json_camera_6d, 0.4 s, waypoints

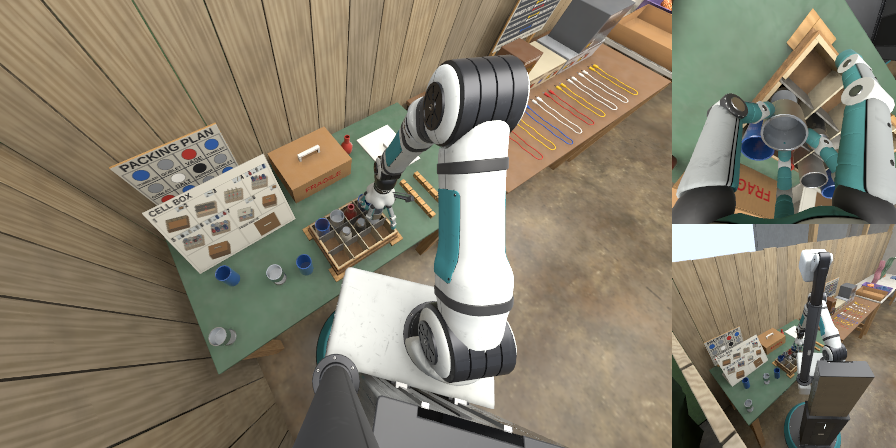R 151 -56 964, 0 43 90, -94 31 -15, 48, tips 0 -32 146, 89 -29 145, 19 27 146, -18 26 146, -89 -29 145. Base. Camera 965, 0 -43 -90
{"arm": {"position": [0.151, -0.056, 0.964], "rotation": [0.349, 0.848, -0.399, -0.937, 0.314, -0.152], "gripper": 0.048, "thumb": [0.000, -0.032, 0.146], "index": [0.089, -0.029, 0.145], "middle": [0.019, 0.027, 0.146], "ring": [-0.018, 0.026, 0.146], "little": [-0.089, -0.029, 0.145]}, "base": [0.000, 0.000, 0.000]}

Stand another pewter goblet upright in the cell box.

{"arm": {"position": [0.152, -0.052, 0.972], "rotation": [0.349, 0.848, -0.398, -0.937, 0.314, -0.152], "gripper": 0.034, "thumb": [0.000, -0.019, 0.141], "index": [0.090, -0.029, 0.145], "middle": [0.011, 0.018, 0.142], "ring": [-0.010, 0.017, 0.142], "little": [-0.089, -0.029, 0.145]}, "base": [0.000, 0.000, 0.000]}
